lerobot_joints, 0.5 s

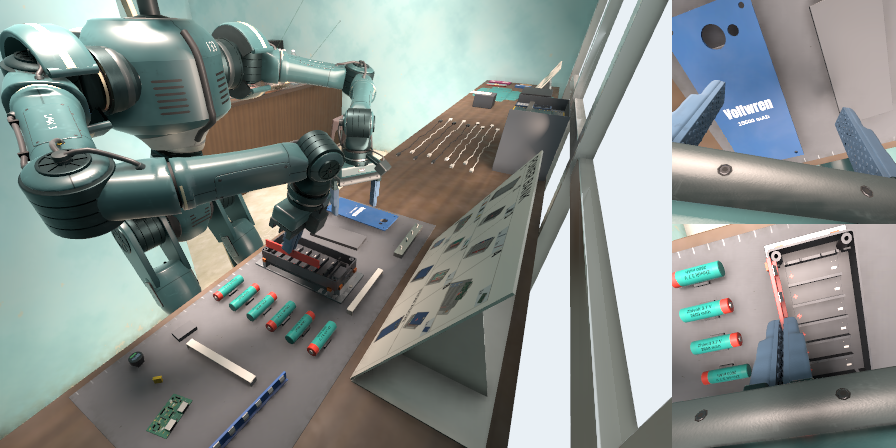R joints 76 24 -83 87 -85 99 -117, 420 -80 86, -35 0 -94, 0 100 0, 2. L joints 78 44 -92 108 -101 83 32, 426 173 55, 0 0 -100, -53 -85 0, 100. Torso joints 430. Base. Camera 754 -465 462, -43 72 -54, 85 52 2
{"right_j1.pos": 76.1, "right_j2.pos": 23.8, "right_j3.pos": -83.5, "right_j4.pos": 86.6, "right_j5.pos": -84.7, "right_j6.pos": 99.4, "right_j7.pos": -116.5, "right_grip.pos": 2, "left_j1.pos": 77.9, "left_j2.pos": 44.5, "left_j3.pos": -91.8, "left_j4.pos": 108.1, "left_j5.pos": -101.5, "left_j6.pos": 83.1, "left_j7.pos": 32.2, "left_grip.pos": 91, "t1.pos": 430.3, "forward.pos": 0.0, "left.pos": 0.0, "turn_left.pos": 0.0}

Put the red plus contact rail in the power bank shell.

{"right_j1.pos": 76.1, "right_j2.pos": 23.8, "right_j3.pos": -83.5, "right_j4.pos": 86.5, "right_j5.pos": -84.7, "right_j6.pos": 99.4, "right_j7.pos": -116.6, "right_grip.pos": 0, "left_j1.pos": 74.8, "left_j2.pos": 50.9, "left_j3.pos": -90.0, "left_j4.pos": 108.6, "left_j5.pos": -102.9, "left_j6.pos": 81.9, "left_j7.pos": 55.8, "left_grip.pos": 91, "t1.pos": 430.3, "forward.pos": -0.2, "left.pos": 0.0, "turn_left.pos": 0.0}
